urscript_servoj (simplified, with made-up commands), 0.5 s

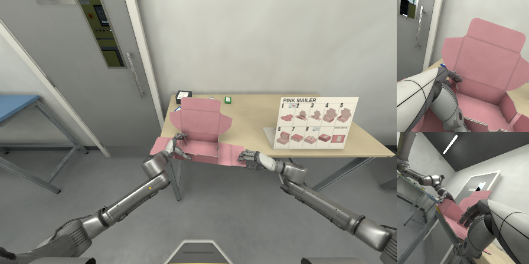R joints 6 54 -40 88 -15 43 54, 520 -246 12, 33 66 -67, 30 60 74, 50, tips 13 18 134, 25 83 135, 7 84 135, -11 84 131. L joints 12 30 -45 110 -13 -34 106, 596 56 60, 33 -76 -55, -94 -28 -17, 104, tips 8 19 128, 26 -120 130, 15 -125 129, -13 -123 127. Torso joints 816. Base. Head 0 45. Camera 132 -2 637, 71 0 -71, 0 -100 0
right: servoj([0.1061, 0.9450, -0.7004, 1.5351, -0.2633, 0.7493, 0.9440])
right: rq_move(133)
right: set_thumb([0.013, 0.018, 0.134])
right: set_index([0.025, 0.083, 0.135])
right: set_middle([0.007, 0.084, 0.135])
right: set_ring([-0.011, 0.084, 0.131])
left: servoj([0.2073, 0.5323, -0.7818, 1.9216, -0.2291, -0.5977, 1.8544])
left: rq_move(0)
left: set_thumb([0.008, 0.019, 0.128])
left: set_index([0.026, -0.120, 0.130])
left: set_middle([0.015, -0.125, 0.129])
left: set_ring([-0.013, -0.123, 0.127])
set_torso([0.816])
set_base([0.000, 0.000, 0.0000])
set_head([-0.0002, 0.7844])

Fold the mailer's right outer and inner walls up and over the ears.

right: servoj([0.2058, 0.9670, -0.7073, 1.5607, -0.2890, 0.7721, 1.0590])
right: rq_move(208)
right: set_thumb([0.016, 0.041, 0.130])
right: set_index([0.024, 0.072, 0.133])
right: set_middle([0.006, 0.077, 0.134])
right: set_ring([-0.011, 0.078, 0.131])
left: servoj([0.2178, 0.5403, -0.7909, 1.9125, -0.1857, -0.6016, 1.8648])
left: set_thumb([0.007, 0.018, 0.128])
left: set_index([0.024, -0.121, 0.130])
left: set_middle([0.006, -0.122, 0.130])
left: set_ring([-0.012, -0.117, 0.129])
set_base([0.000, 0.000, 0.0007])
